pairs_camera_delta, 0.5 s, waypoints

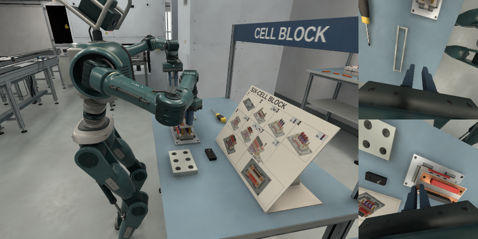R 46 12 903, 0 91 41, -71 -29 64, 8. L -37 -210 1137, 1 91 42, -98 8 -16, 20. Base. Camera 484, -1 -91 -42

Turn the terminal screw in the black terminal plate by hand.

R: position x=+3 y=+1 z=-1 rotation rx=-0.1 ry=-26.5 rz=-12.3 grip=+15 | L: position x=+0 y=+0 z=+0 rotation rx=+0.0 ry=+0.0 rz=+0.1 | base forward=+0 left=+0 turn_left=+0.0
